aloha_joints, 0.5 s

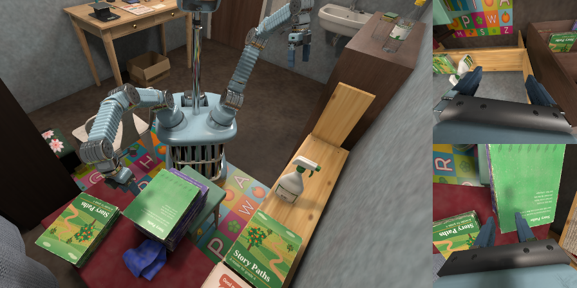R joints 11 42 12 48 -13 88 28, 636 -291 720, 6 26 -96, 50 83 25, 44. L joints -4 -27 -3 74 -33 110 10, 206 452 1010, 29 17 -94, -50 87 0, 94. Torso joints 253. Camera 1108 -85 1476, -66 14 -73, 14 99 7
[-0.073, -0.469, -0.054, 1.291, -0.581, 1.926, 0.172, 1.00, 0.198, 0.727, 0.211, 0.842, -0.221, 1.527, 0.489, 0.46, 0.253]

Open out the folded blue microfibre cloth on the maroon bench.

[-0.073, -0.469, -0.054, 1.291, -0.582, 1.926, 0.172, 1.00, 0.299, 0.707, 0.196, 0.833, -0.061, 1.517, 0.716, 0.42, 0.253]
